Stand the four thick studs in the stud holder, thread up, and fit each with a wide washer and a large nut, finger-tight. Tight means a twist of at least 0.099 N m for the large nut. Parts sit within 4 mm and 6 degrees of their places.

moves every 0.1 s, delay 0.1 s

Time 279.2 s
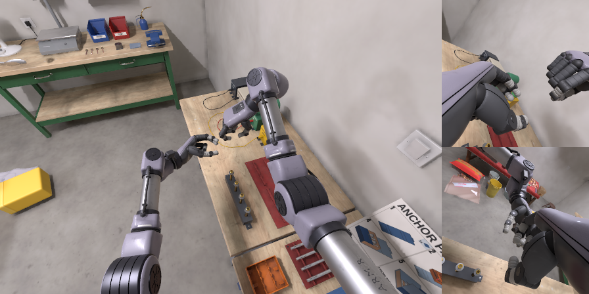C551 R508631365500600500401500485012t516527608i523565609m505544574r489540566l473537559e539602296 L490642364599516502502500400036t515478625i523428625m505428625r489460567l473463560e451619259 E484552

R500521500e500521500 L500521500e500521500
R500520500e500521500 L500520500e500522500
R500521500e500521500 L500521500e500521500
R500521500e500521500 L500521500e500522500
R500521500e500521500 L500520500e500521500
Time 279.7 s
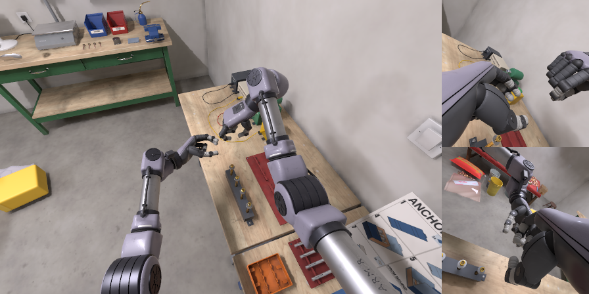C552 R509636362500600500401500485012t516527608i523565609m505544574r489540566l473537559e541608293 L492648361599516502502500400036t515478625i523428625m505428625r489460567l473463560e452625256 E484552

R500520500e500521500 L500521500e501521500
R500521500e500521500 L500521500e500521500
R500521500e500521500 L500521500e500521500
R500521500e500521500 L500521500e500521500
R500521500e500521500 L500521500e500521500
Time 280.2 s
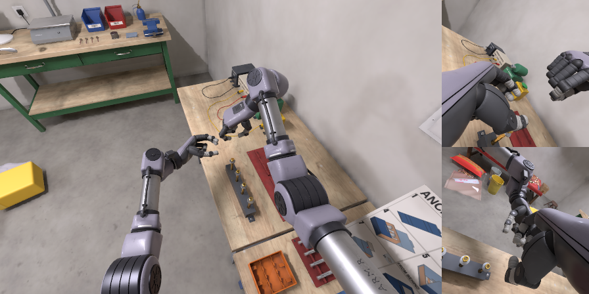C552 R512632364500600500401500484012t516527608i523565609m505544574r489540566l473537559e544603295 L495643362599516503502500400036t515478625i523428625m505428625r489460567l473463560e457620257 E484552

R500520500e500520500 L500520500e500521500
R500520500e500521500 L500521500e500521500
R500521500e500521500 L500521500e500521500
R500520500e500521500 L500520500e500521500
R500521500e500521500 L500521500e500521500
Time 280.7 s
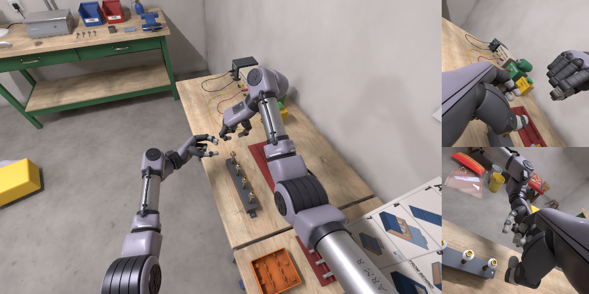C552 R513635364500600500401500484012t516527608i523565609m505544574r489540566l473537559e545607295 L496647363599516503503500400036t515478625i523428625m505428625r489460567l473463560e457624257 E484552

R500521500e500521500 L500520500e500521500
R500520500e500520500 L500519500e501521500
R500517500e500519501 L500517500e501522499
R500513500e500517501 L500514500e502521499
R500509500 L500510500
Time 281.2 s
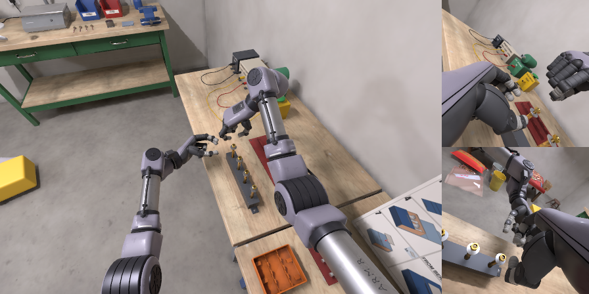C552 R514633365500600500401500484012t516527608i523565609m505544574r489540566l473537559e547605296 L497644364599516503503501400036t515478625i523428625m505428625r489460567l473463560e459623258 E484552

R500505500e500506500 L500505500e501506500
hold
R500502500
hold
hold
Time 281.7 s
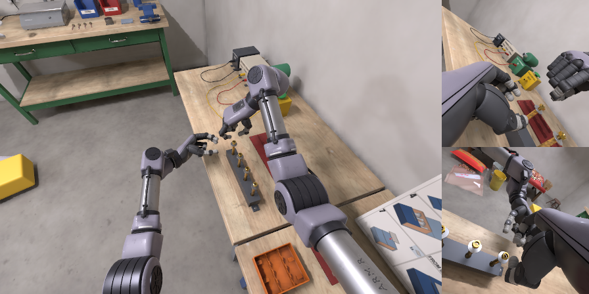C552 R517629362500600500401500483012t516527608i523565609m505544574r489540566l473537559e550602293 L500640360599516504504500400036t515478625i523428625m505428625r489460567l473463560e463620254 E484552

R500503500 L504502500
R500505500 L509504500
R499508500 L514506501
R499510501 L517506501
R499511501 L518506501
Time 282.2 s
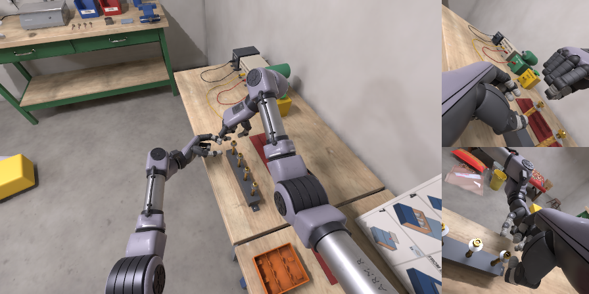C552 R517632362500600500401500483012t516527608i523565609m505544574r489540566l473537559e550602293 L504642360599516504504500400036t515478625i523428625m505428625r489460567l473463560e465619254 E484552

R500511500 L519507500
R500511499 L520507500
R500510500 L519507501
R500508500 L514504501
R500505500 L509502501
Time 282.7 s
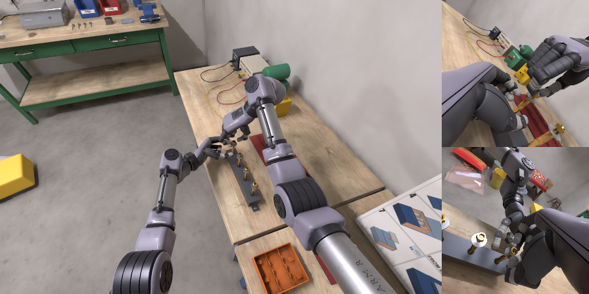C552 R517637362500600500401500483012t516527608i523565609m505544574r489540566l473537559e550604292 L515645361599516504504500400036t515478625i523428625m505428625r489460567l473463560e469616256 E484552

L504502500
R500501500
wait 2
Lt500498500i500501500m500501500
Lt500494500i500504500m500505500
hold
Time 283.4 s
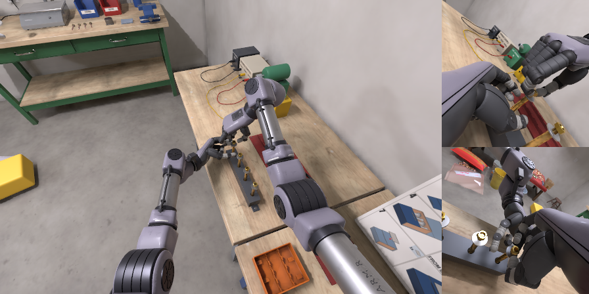C552 R517638362500600500401500483012t516527608i523565609m505544574r489540566l473537559e550605292 L516646361599516504504500400035t515478625i523428625m505428625r489460567l473463560e470615257 E484552

Lt500495500i500504500m500505500
Lt500495500i500504500m500505500
Lt500495500i500504500m500505500
Lt500496500i500505500m500505500
Lt500495500i500505500m500505500
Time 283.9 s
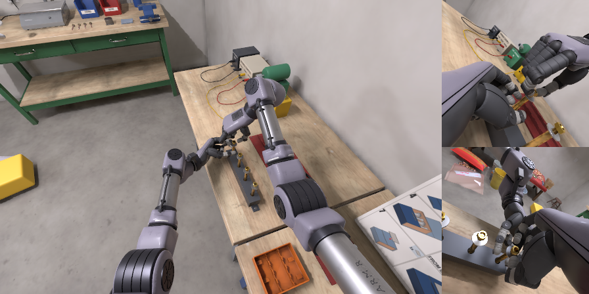C552 R517638362500600500401500483012t516527608i523565609m505544574r489540566l473537559e550605292 L516646361599516504504500400019t515469625i522435625m505436625r489460567l473463560e470615257 E484552

Lt500495500i500505500m500505500
Lt500495500i500505500m500505500
Lt500495500i500505500m500505500
Li500505500m500500499
Lt500500499i499505500m500500499
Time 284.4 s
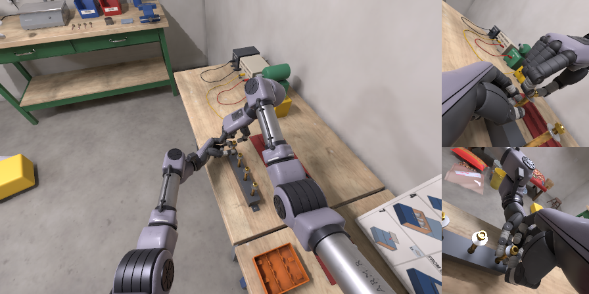C552 R517638362500600500401500483012t516527608i523565609m505544574r489540566l473537559e550605292 L516646361599516504504501400008t515464625i521442626m505442626r489460567l473463560e470615257 E484552

Lt501491497i500504499m500505498r500500499l500500499
Lt502477491i499510496m500512496r500500497l500500498
Lt504465483i499515492m500517492l500500497
Lt505464481i499517491m500518490r500500497
Li499518492r500500497l500500497
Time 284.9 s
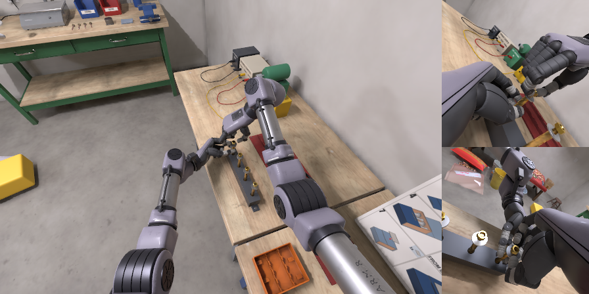C552 R517638362500600500401500483012t516527608i523565609m505544574r489540566l473537559e550605292 L516646361599516504504501400004t515461624i521443625m505443625r489460564l473463558e470615257 E484552

Lt505466482m500519490r500500497
Lr500500497l500500498
Lr500500497l500500498
hold
Lr500499497l500499498
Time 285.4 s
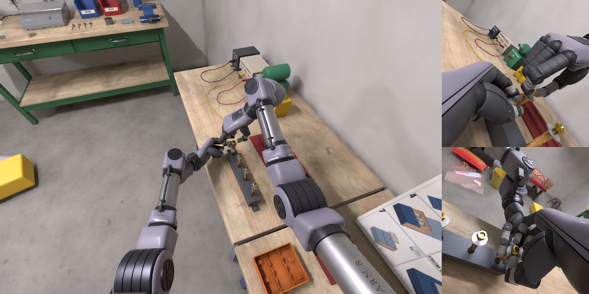C552 R517638362500600500401500483012t516527608i523565609m505544574r489540566l473537559e550605292 L516646361599516504504501400003t514461624i521443625m505443625r489460559l473463554e470615257 E484552

R500500500500501500500
R499500500500507500500
R498501500500512500500 Lt506466483r500499499l500499498
R498501500500508500500
R499500500500503500500
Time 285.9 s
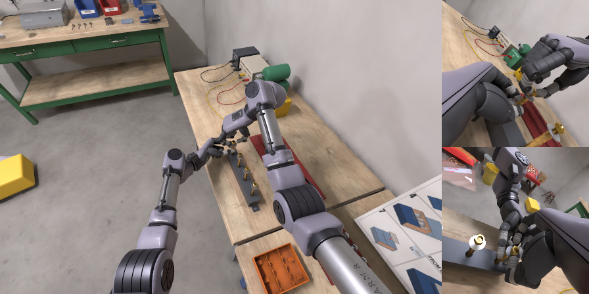C552 R516638362500600500400500494012t516527608i523565609m505544574r489540566l473537559e550608290 L516646361599516504504501400003t515461624i521443625m505443625r488458557l473461552e470615257 E484552

hold
hold
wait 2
Rt500503500i500497500
Rt500505500i500496500
Ri500496500
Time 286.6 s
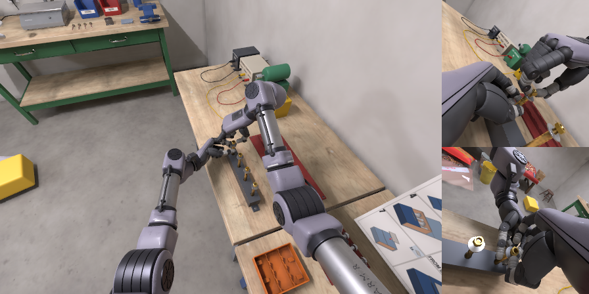C552 R516638362500600500400500495012t516527608i523565609m505544574r489540566l473537559e550609290 L516646361599516504504501400003t515461624i521443625m505443625r488458556l472461551e470615257 E484552

Ri500495500
Rt500497500i500496500
Ri500495500
Ri500495500
Ri500495500
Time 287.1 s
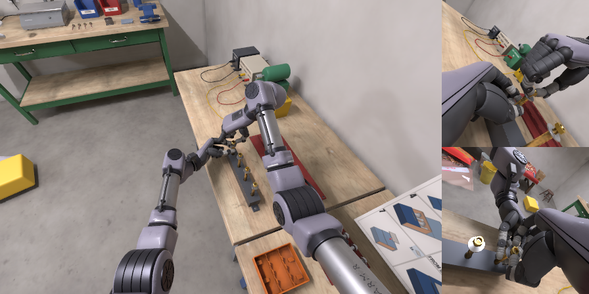C552 R516638362500600500400500495007t516529608i522558609m505544574r489540566l473537559e550609290 L516646361599516504504501400003t515461624i521443625m505443625r488458556l472461551e470615257 E484552

Rt500501500i500499500
Rt500504500i500499499r500500499 Lt506467483m500520489r500499499l500499500
Rt501506498i500497497m500500497r500500497l500500498
Ri500497498
Rt500505499i499495498m500500497r500500497l500500497
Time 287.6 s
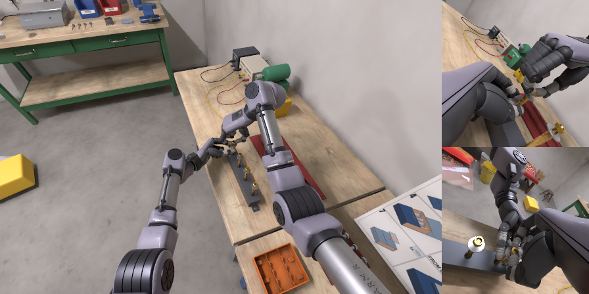C552 R516638362500600500400500495004t516530608i522555609m505544573r489540565l473537559e550609290 L516646361599516504504501400003t515461624i521443625m505443625r488457556l472460551e470615257 E484552

Rm500500497r500500497
R500501500500505500500t500505499m500500497l500500498
R500501500500514500500m500500497r500500497l500500498
R500501499500527500500t501505498i500495497m500500497r500501497l500500498
R501501499500539500500t502506498i500494497m500500497l500501498
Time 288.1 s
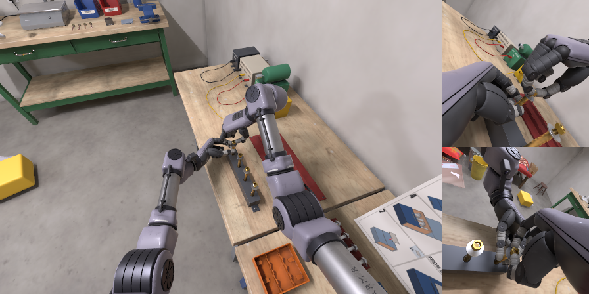C552 R516638362500600500401500511002t515532608i522554609m505544568r489541560l473537555e550612288 L516646361599516504504501400003t515461624i521443625m505443625r488457555l472460551e470615257 E484552

R501501499500546500500m500500497r500501497l500501498
R501501499500549500500t502507498m500500497l500501498
R501500499500539500500r500501498
R500500499501519500500m500501498l500501499
hold
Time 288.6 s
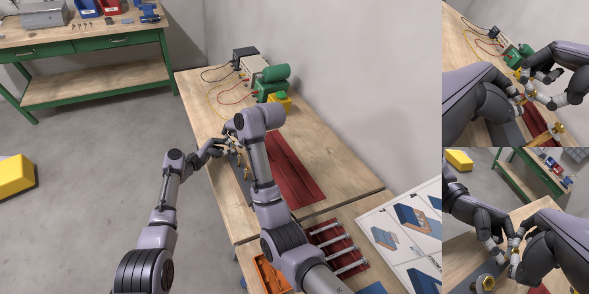C552 R514640364499600500437500577002t514532608i522554609m505544564r488542556l473539552e540629277 L514648363599516502502501400003t515461624i521443625m505443625r488457555l472460551e466617260 E484552

hold
Rr500501500l500501499
R500501499500511500500
R501501499499529500500
R501501499499542500500
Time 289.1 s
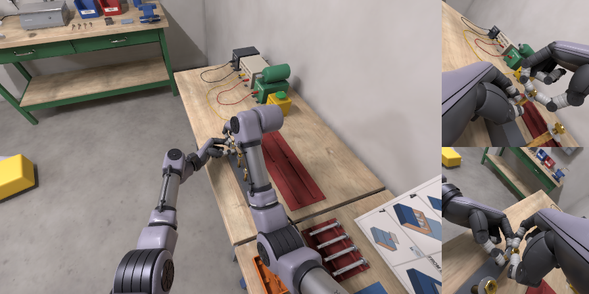C552 R517638362499600500446500584002t514532608i522554609m505545563r488543556l472540551e542628273 L516646361599516504504501400003t515461624i521443625m505443625r488457555l472460551e470615257 E484552

R500501499500546499500
R500501498500546499500
R501501498500546499500
R500501498501536499500
R499500499501518499500
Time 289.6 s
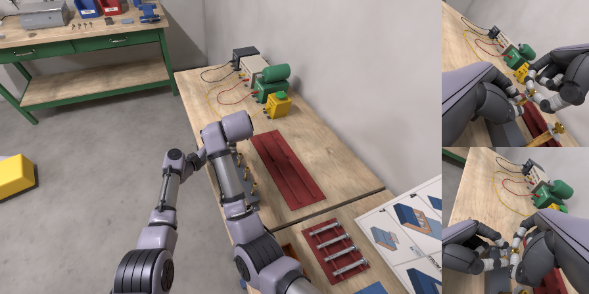C552 R518638361499600500526500596002t514533608i522554609m505545563r488543556l472540551e529626267 L516646361599516504504501400003t515461624i521443625m505443625r488457555l472460551e470615257 E484552

R500501499
hold
hold
R499501499499519500500t503505497 Lm500520488
R499501498499539500500
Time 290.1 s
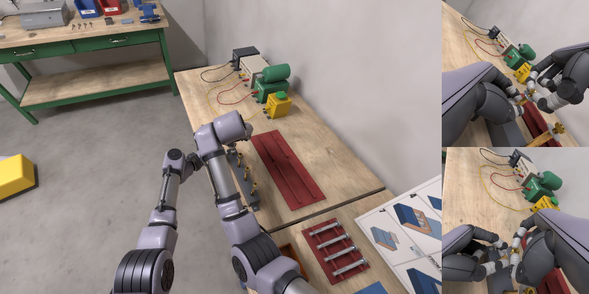C552 R518638361499600500538500593002t514533608i522555610m505545563r488543556l472540551e527625267 L516646361599516504504501400003t515461624i521443625m505443625r488457555l472460551e470615257 E484552

R498501498500546499500 L500500500499500500500
R499501498500545499500
R499501498500544500500
R498500499500540500500
R499500499499525500500
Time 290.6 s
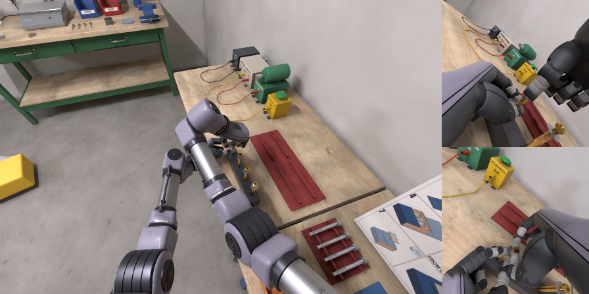C552 R517638361500600501594500534002t515533607i522555609m505545563r488543556l472540551e522610276 L516646361599516504504500400003t515461624i521444625m505443625r488457555l472460551e470615257 E484552

R499500499499509500500
hold
R499500499
hold
Rt502504499i499494497
Rt501501500i500498499
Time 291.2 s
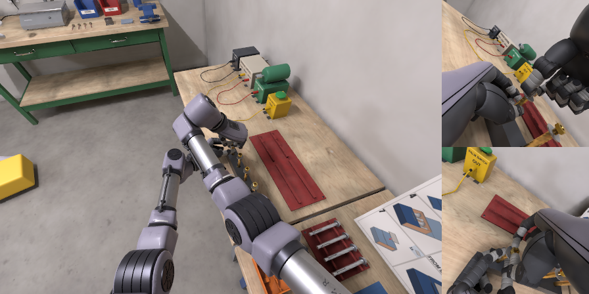C552 R517638361500600500598500520002t515532608i522555610m505545563r488543556l472540551e522602280 L516646361599516504504500400003t515461624i521443625m505443625r488457555l472460551e470615257 E484552

Rt500499500i500501500
hold
Ri500501500
Rt500499500
Rt500497500i500502500 Lt507467484i499518492
Rt500493500i501509499m500499503r500499503l500499502
Rt500495500i501510499m500499506r500498506l501498505
Rr500497507l501497506
